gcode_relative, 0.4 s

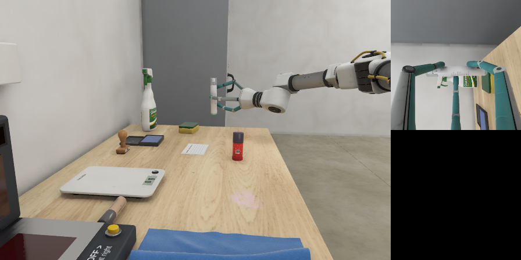R 184 -1101 155, 61 -79 -2, 37 31 -88, 51, tips 0 -39 200, 35 19 200, -14 8 199. Base. Camera 526 181 314, -19 -95 -23, -98 20 1

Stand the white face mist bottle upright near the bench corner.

G91 G1 X-10.5 Y-13.5 Z-42.5 A0.0 B-0.3 C0.1 S35.5
